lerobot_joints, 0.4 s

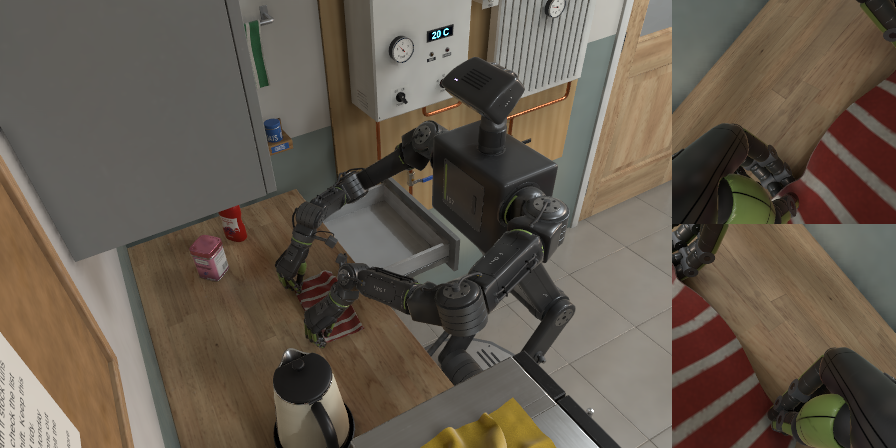R joints 42 35 -41 102 41 -80 24, 528 -170 927, -7 -2 -100, 95 31 -7, 0, tips 13 47 124, 21 52 126, 3 47 125, -12 47 121, -28 49 109. L joints 89 23 -106 94 55 -58 69, 534 22 928, -6 2 -100, -96 28 6, 0, tips 16 -43 122, 21 -57 125, 4 -57 124, -13 -53 122, -28 -55 110. Torso joints 467. Base. Camera 802 875 2002, -29 -73 -62, -90 43 -9
{"right_j1.pos": 42.0, "right_j2.pos": 35.2, "right_j3.pos": -40.5, "right_j4.pos": 102.4, "right_j5.pos": 40.8, "right_j6.pos": -80.4, "right_j7.pos": 23.9, "right_grip.pos": 0, "right_thumb_x.pos": 13.1, "right_thumb_y.pos": 46.9, "right_thumb_z.pos": 124.3, "right_index_x.pos": 20.6, "right_index_y.pos": 51.6, "right_index_z.pos": 126.0, "right_middle_x.pos": 3.2, "right_middle_y.pos": 46.6, "right_middle_z.pos": 125.0, "right_ring_x.pos": -12.2, "right_ring_y.pos": 47.4, "right_ring_z.pos": 121.2, "right_little_x.pos": -27.6, "right_little_y.pos": 48.7, "right_little_z.pos": 109.4, "left_j1.pos": 88.8, "left_j2.pos": 22.7, "left_j3.pos": -105.8, "left_j4.pos": 93.9, "left_j5.pos": 55.1, "left_j6.pos": -57.7, "left_j7.pos": 68.9, "left_grip.pos": 0, "left_thumb_x.pos": 16.0, "left_thumb_y.pos": -42.6, "left_thumb_z.pos": 122.0, "left_index_x.pos": 20.7, "left_index_y.pos": -57.3, "left_index_z.pos": 124.8, "left_middle_x.pos": 3.8, "left_middle_y.pos": -56.8, "left_middle_z.pos": 124.3, "left_ring_x.pos": -12.6, "left_ring_y.pos": -53.4, "left_ring_z.pos": 122.1, "left_little_x.pos": -27.7, "left_little_y.pos": -55.1, "left_little_z.pos": 109.7, "t1.pos": 467.2, "forward.pos": 0.0, "left.pos": 0.0, "turn_left.pos": 0.0}

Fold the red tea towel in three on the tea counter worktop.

{"right_j1.pos": 43.0, "right_j2.pos": 35.6, "right_j3.pos": -40.0, "right_j4.pos": 103.9, "right_j5.pos": 41.7, "right_j6.pos": -81.7, "right_j7.pos": 23.8, "right_grip.pos": 0, "right_thumb_x.pos": 15.3, "right_thumb_y.pos": 38.2, "right_thumb_z.pos": 124.1, "right_index_x.pos": 21.6, "right_index_y.pos": 55.8, "right_index_z.pos": 125.4, "right_middle_x.pos": 3.2, "right_middle_y.pos": 57.4, "right_middle_z.pos": 126.0, "right_ring_x.pos": -12.3, "right_ring_y.pos": 59.2, "right_ring_z.pos": 121.3, "right_little_x.pos": -28.1, "right_little_y.pos": 62.1, "right_little_z.pos": 109.9, "left_j1.pos": 89.8, "left_j2.pos": 23.6, "left_j3.pos": -105.0, "left_j4.pos": 96.6, "left_j5.pos": 54.1, "left_j6.pos": -58.9, "left_j7.pos": 70.3, "left_grip.pos": 0, "left_thumb_x.pos": 17.0, "left_thumb_y.pos": -55.5, "left_thumb_z.pos": 117.0, "left_index_x.pos": 20.2, "left_index_y.pos": -48.5, "left_index_z.pos": 121.7, "left_middle_x.pos": 4.1, "left_middle_y.pos": -52.9, "left_middle_z.pos": 122.5, "left_ring_x.pos": -12.6, "left_ring_y.pos": -53.3, "left_ring_z.pos": 122.1, "left_little_x.pos": -27.7, "left_little_y.pos": -55.5, "left_little_z.pos": 109.6, "t1.pos": 467.2, "forward.pos": 0.0, "left.pos": 0.0, "turn_left.pos": 0.0}
